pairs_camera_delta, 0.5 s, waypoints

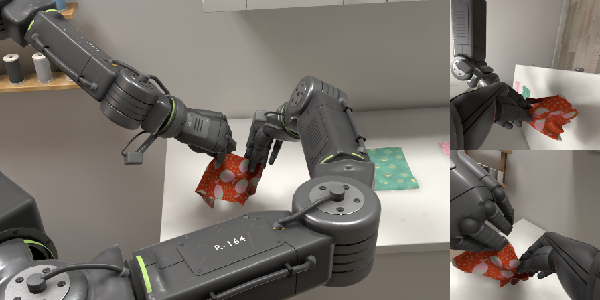R 45 22 1064, -34 83 45, -24 -54 81, 0, tips 12 34 106, 17 44 106, 3 42 107, -10 39 102, -24 40 92. L -13 8 1031, 21 34 92, -96 -11 26, 0, tips 12 -36 105, 21 -44 106, 3 -45 106, -10 -38 103, -23 -39 92. Camera 1606, -4 -81 -59

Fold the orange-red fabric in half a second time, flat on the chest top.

R: position x=-2 y=-4 z=-7 rotation rx=-5.4 ry=+10.6 rz=-2.4 thumb thumb_x=+3 thumb_y=+19 thumb_z=-6 index index_x=+0 index_y=-12 index_z=-4 middle middle_x=+1 middle_y=-6 middle_z=-3 ring ring_x=+0 ring_y=+0 ring_z=+0 little little_x=+0 little_y=+1 little_z=+0 | L: position x=-5 y=+1 z=+8 rotation rx=-17.7 ry=-13.3 rz=-1.6 grip=+1 thumb thumb_x=+3 thumb_y=-21 thumb_z=-8 index index_x=-4 index_y=+11 index_z=-4 middle middle_x=+1 middle_y=+8 middle_z=-4 ring ring_x=+0 ring_y=-1 ring_z=+0 little little_x=+0 little_y=+0 little_z=+0
